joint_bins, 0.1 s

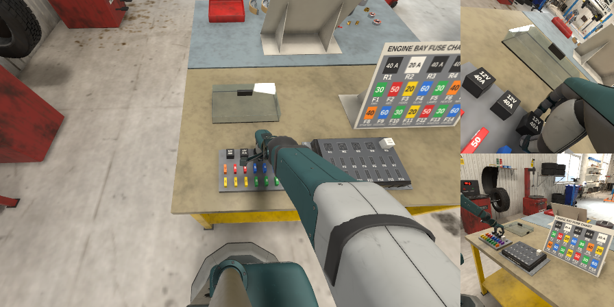R joints -89 20 115 9 0, 54 544 41, 0 0 -100, 2 100 0, 20, tips 15 23 124, 15 71 125, 7 43 74. Torso joints 480. Base. Head 88 62. Camera -58 237 613, 2 47 -88, 100 -4 0

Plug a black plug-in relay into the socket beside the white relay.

128 128 128 128 128 44 129 132 128 128 124 128 128 128 128 128 128 128 128 128 128
